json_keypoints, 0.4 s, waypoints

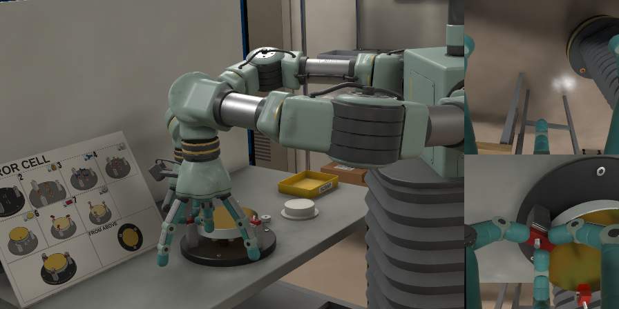R 587 -165 79, 0 0 -100, -95 -31 0, 22, tips 0 -22 132, 15 8 132, -15 9 133. L 535 285 213, 0 0 -100, 0 -100 0, 142, tips 0 82 147, 71 -41 147, -71 -41 147. Base. Camera 491 1294 647, 0 -96 -27, -100 2 -6
{"right": {"points": [586.6, -165.3, 199.4, 606.7, -158.7, 79.5, 567.0, -171.5, 79.4], "thumb": [0.0, -22.4, 132.1], "index": [14.6, 8.1, 132.1], "middle": [-15.3, 8.6, 133.0]}, "left": {"points": [535.4, 285.2, 332.9, 535.2, 204.0, 213.0, 535.2, 366.1, 212.8], "thumb": [0.0, 82.0, 146.6], "index": [71.1, -41.1, 146.5], "middle": [-71.1, -41.0, 146.5]}, "base": [0.0, 0.0, 0.000]}

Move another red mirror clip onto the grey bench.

{"right": {"points": [586.5, -165.8, 217.3, 599.3, -161.6, 97.3, 574.3, -169.7, 97.3], "thumb": [0.0, -21.3, 131.5], "index": [12.4, 6.9, 130.9], "middle": [-10.9, 6.9, 130.7]}, "left": {"points": [535.5, 284.9, 333.0, 535.1, 203.8, 213.1, 535.1, 365.9, 213.0]}, "base": [-0.1, -0.1, 0.000]}
